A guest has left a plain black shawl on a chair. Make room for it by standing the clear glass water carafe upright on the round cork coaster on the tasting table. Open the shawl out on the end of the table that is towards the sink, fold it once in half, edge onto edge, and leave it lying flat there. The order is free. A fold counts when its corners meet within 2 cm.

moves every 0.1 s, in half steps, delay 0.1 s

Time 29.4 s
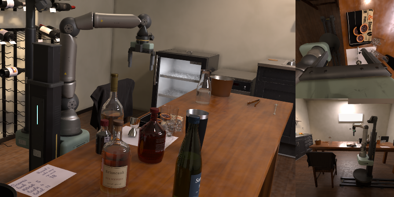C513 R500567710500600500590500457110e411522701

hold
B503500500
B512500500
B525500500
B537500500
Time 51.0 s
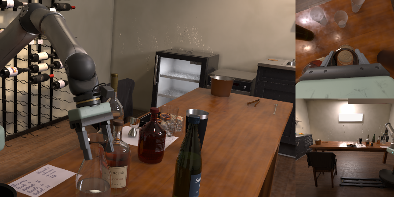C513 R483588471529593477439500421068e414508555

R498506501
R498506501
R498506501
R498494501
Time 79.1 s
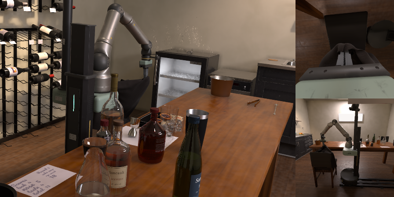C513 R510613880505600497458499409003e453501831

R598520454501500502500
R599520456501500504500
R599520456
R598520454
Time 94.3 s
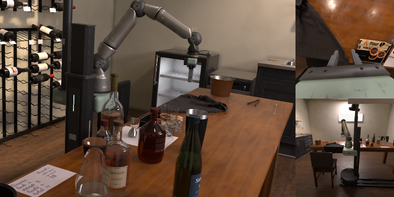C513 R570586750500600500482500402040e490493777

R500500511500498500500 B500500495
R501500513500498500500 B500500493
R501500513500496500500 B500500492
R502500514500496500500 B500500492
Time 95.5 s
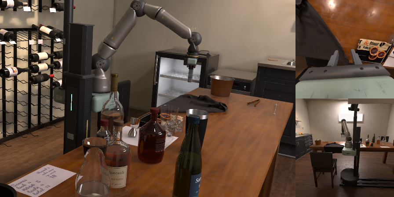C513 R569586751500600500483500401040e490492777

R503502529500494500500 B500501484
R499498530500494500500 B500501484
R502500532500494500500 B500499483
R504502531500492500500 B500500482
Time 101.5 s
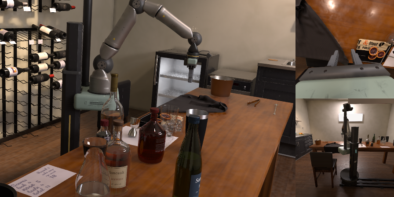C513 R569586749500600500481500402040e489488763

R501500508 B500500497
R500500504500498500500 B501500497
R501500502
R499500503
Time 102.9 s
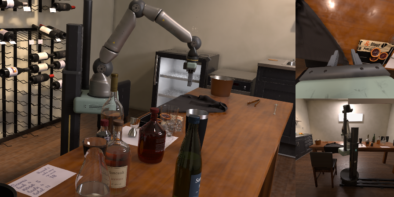C513 R569593750500600500482500402040e489495762

R500540500e500540500
R500538500e497540499
R500538500e497540499
R500536500e498540501
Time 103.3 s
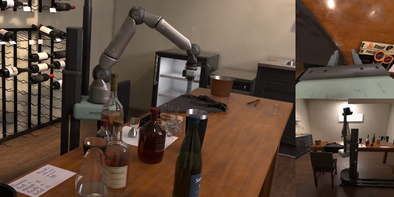C513 R569603750500600500482500402040e490504762

R500526500e494536500
hold
hold
hold
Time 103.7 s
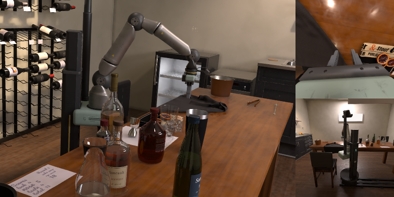C513 R569608750500600500482500402040e489511762

hold
hold
R501502513500510500500
R504506526500520500500
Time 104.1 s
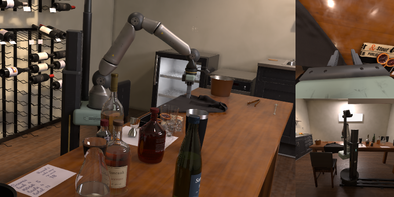C513 R569608750500600500482500402040e489511762

R508508540500526500500
R510510546500532500500
R509510550500536500500
R510510552500538500500
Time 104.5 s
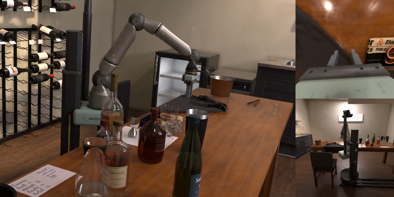C513 R571610757500600500463500407040e490511766

R511510554500538500500
R510510552500538500500
R510510552500538500500
R510510552500536500500
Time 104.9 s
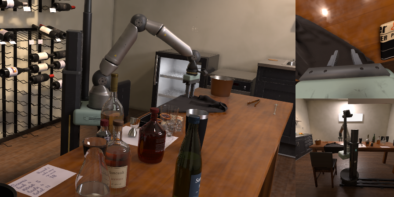C513 R573612769500600500437500422040e492513771

R510510552500536500500
R510510552500538500500
R510510552500538500500
R510510552500538500500
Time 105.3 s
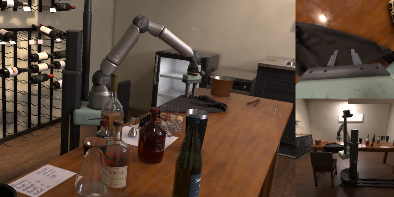C513 R576614781500600500418500443040e495515777

R510510552502538499500
R510512552500536500500
R510510552500536500500
R509510555500538500500
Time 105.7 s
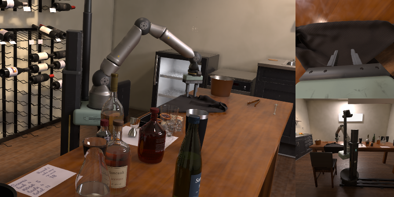C513 R578616792500600500405500469040e498518784

R510510552500538500500
R510510552500538500500
R510510552499536498500
R510510552499536498500
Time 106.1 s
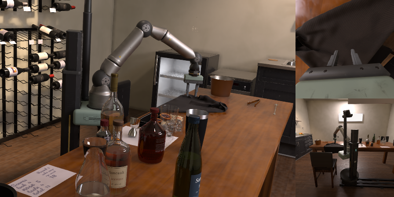C513 R581619804499600500400499498040e500522791

R510510552500538500500
R510510552502538499500
R509514544502536499500
R506520536500532500500
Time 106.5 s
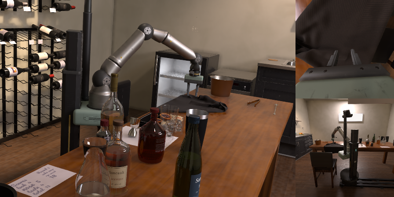C513 R583621815500600500404500527040e502526798

R505536528500520500500
R504548520500508500500
R502552510500502500500
R501546504
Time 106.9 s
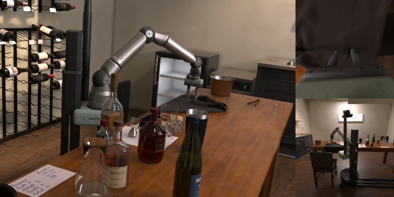C513 R584628822500600500409500542040e504531803

R499528498
hold
R500500500
R500500500500500500460
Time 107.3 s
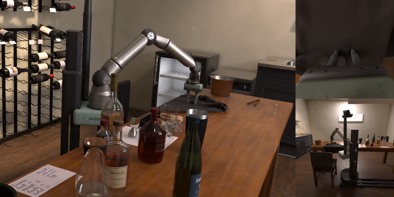C513 R584635822500600500409500542040e506534805

R500500500
hold
hold
R500496500
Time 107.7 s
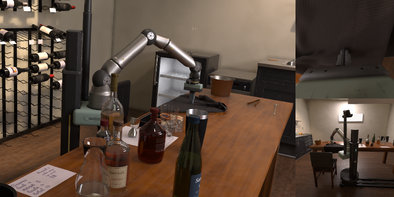C513 R584635822500600500409500542002e506534805

R500478500
R500460500
R500454500
R500460500
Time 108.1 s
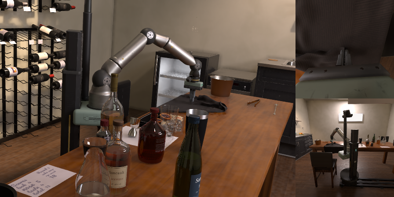C513 R584630822500600500409500542002e505532804

R500478500
hold
R500500500
hold
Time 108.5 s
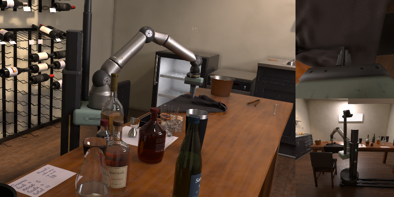C513 R584625822500600500409500542002e503530803

hold
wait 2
R510488503500492500500
R519474505500482500500
R527460508500472500500
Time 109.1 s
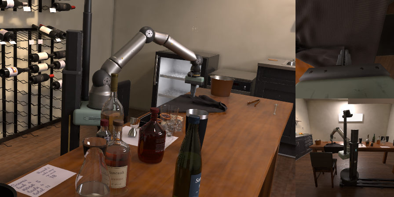C513 R586623822500600500408500538002e504530803

R535454512500466500500
R543456515501462497500
R548462517501460493500
R552466518500462489500
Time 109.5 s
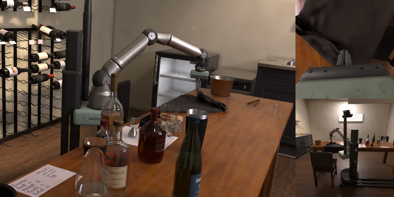C513 R594613825501600500401501513002e508533801

R556474521501462487500
R557480522501462487500
R557482524502462484500
R557484524502464484500
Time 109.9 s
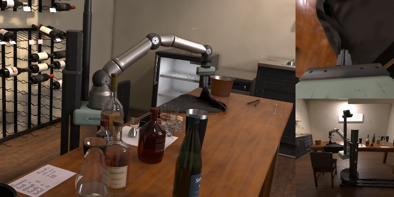C513 R606607830510599502402510483002e514539801

R557486524502464484500
R557496522500462485500
R555502523500462485500
R557506522500466478500
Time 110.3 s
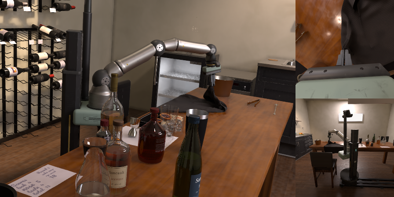C513 R617605834519598507411520460002e521548800

R558512520498470475500
R553518519495472472500
R554526521495472472500
R552528522495470472500
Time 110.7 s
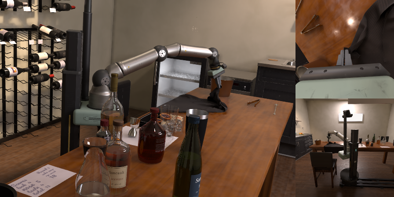C513 R631609839536593511430535437002e525556800

R553534519495470472500
R551534520497470471500
R551534520497472471500
R548534517496474474500
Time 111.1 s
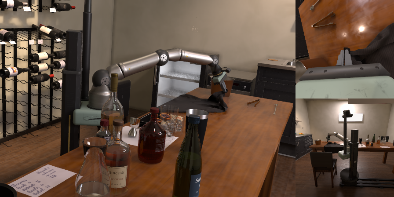C513 R642616843551584518455544422002e528562801

R544534517497476476500
R543542515497480476500
R542548513496484474500
R534548510499488477500
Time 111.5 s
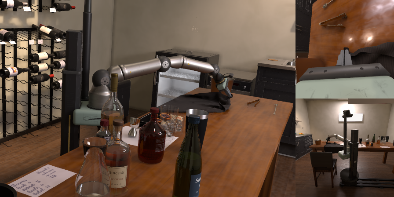C513 R651623847561576524475547415002e531572800

R526538507499492481538
R516522502500496489500
hold
hold
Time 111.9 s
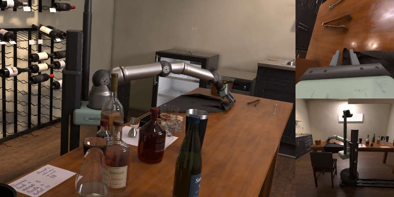C513 R657630848569566528488549414040e533579800

R497506499
R495484498
R489458494
R481434490
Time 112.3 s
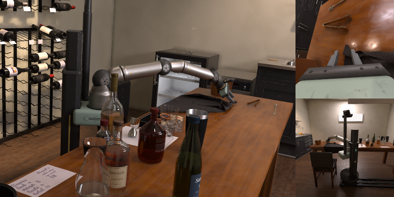C513 R656628848569567528488549414040e532576800

R472426485499500503500
R459440473492494512500
R445458460485488521500
R434470449481484527500
